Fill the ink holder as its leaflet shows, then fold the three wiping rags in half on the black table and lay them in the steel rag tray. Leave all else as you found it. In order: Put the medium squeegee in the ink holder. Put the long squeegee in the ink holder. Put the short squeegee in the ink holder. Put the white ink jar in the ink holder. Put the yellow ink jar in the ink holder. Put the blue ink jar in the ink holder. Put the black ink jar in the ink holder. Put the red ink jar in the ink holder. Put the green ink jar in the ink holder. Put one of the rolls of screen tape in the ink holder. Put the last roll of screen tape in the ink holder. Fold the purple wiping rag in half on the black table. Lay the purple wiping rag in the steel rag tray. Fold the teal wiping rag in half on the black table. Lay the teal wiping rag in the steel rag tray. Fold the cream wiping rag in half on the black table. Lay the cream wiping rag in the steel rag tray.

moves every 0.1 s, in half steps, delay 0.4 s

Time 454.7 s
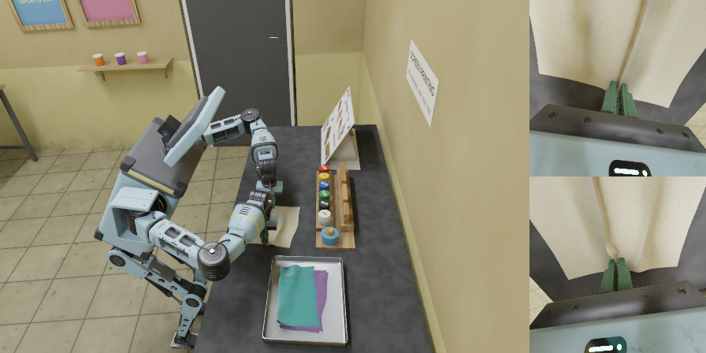C535 R481775530500600500599500487004e443725463 L489775583500600500401500513007e473703657

hold
hold
R500502500500500500494 L502502500500500500490
hold
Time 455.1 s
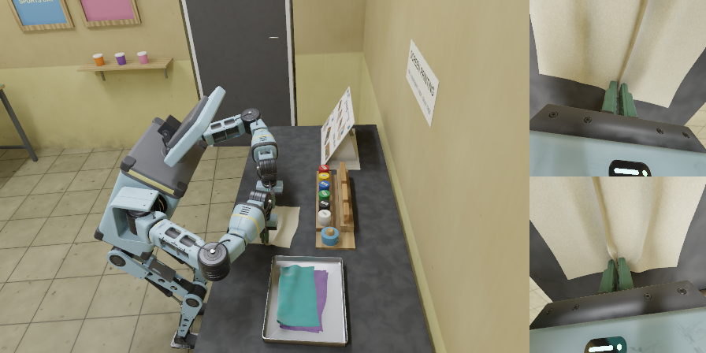C535 R481775530501600501599500487006e443725463 L489775583500600500401500513006e473703657

hold
hold
hold
hold
hold
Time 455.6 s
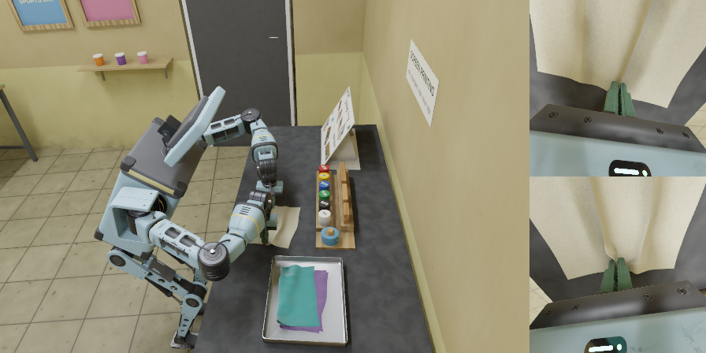C535 R481775530501600501599499487003e443725463 L489775583500600500401500513002e473703657

hold
R502500500 L500500500
R502498500 L502498500
R502492500 L502494500
R502486500 L502488500
R504482499 L504480501
R506476499 L506476501500500498500
R512470500500500498500 L512470498499500496500
R516466500499500496500 L516466498
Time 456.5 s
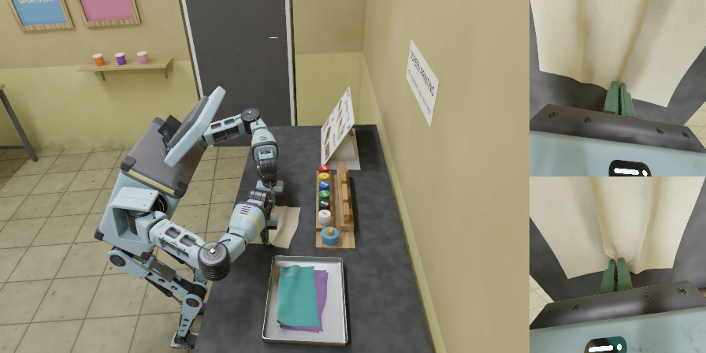C535 R481774530501600501599500487003e444725463 L489774583500600500401500513002e473703657

R518462498497500496500 L520462497499500496500
R522460495497500494500 L522458495499500494500
R523460495499500494500 L524456497499500494500
R526460496499500494500 L524460497501500496500
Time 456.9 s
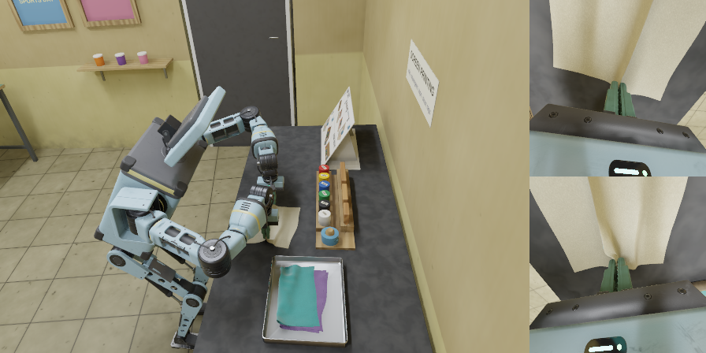C535 R483769530501600501599499487003e444722463 L491769583501600499401501513002e473701657

R528462496 L526462496499500496500
R528464496499500496500 L528464496499500496500
R530464496499500496500 L530466496499500496500e498482488
R533464493499500496500 L529466494499502496500e498480486
